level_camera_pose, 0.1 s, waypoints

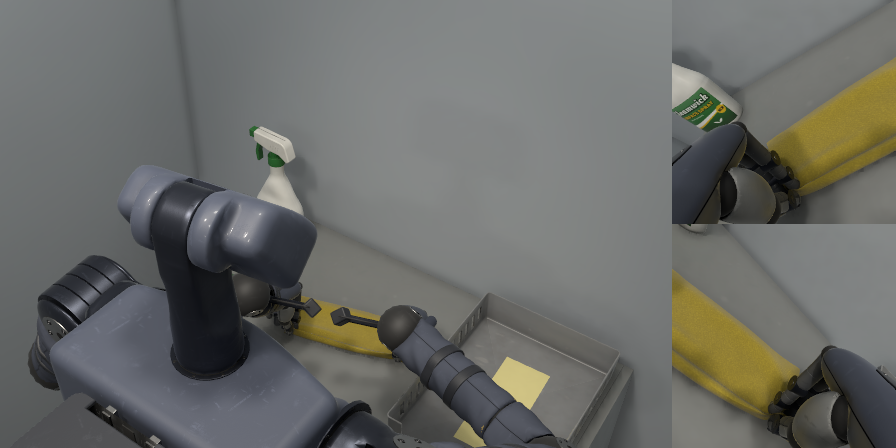R 106 1123 992, -1 100 8, 27 -8 96, 0, tips 15 37 125, 21 50 126, 4 48 126, -12 47 121, -28 50 109. L -90 1123 1057, 6 100 7, -31 8 -95, 0, tips 15 -37 125, 21 -50 126, 4 -49 126, -13 -47 121, -28 -49 110. Camera 1943, 0 64 77, 100 1 0
R526781498499600508527492596000t500500500i500500500m500500500r500500500l500500500 L478781514506600507469508405000t500500500i500500500m500500500r500500500l500500500

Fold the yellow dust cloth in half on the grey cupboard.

R526776499499600509527491596000t501512496i499494498m501497499 L478776516506600507469509405000t501487496i499508497m500504498
